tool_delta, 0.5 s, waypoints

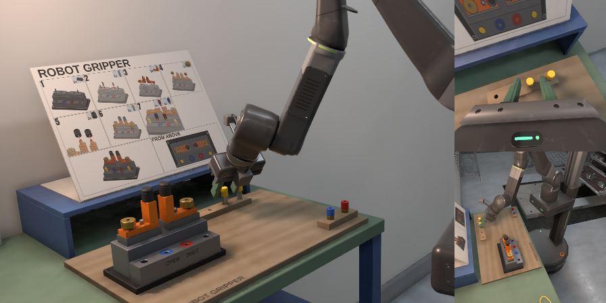R -29 385 1173, -31 75 58, 88 0 47, 40. Base. Camera 1308, -2 25 97, 100 6 0

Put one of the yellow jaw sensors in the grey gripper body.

R500500500500500500460 B500500500
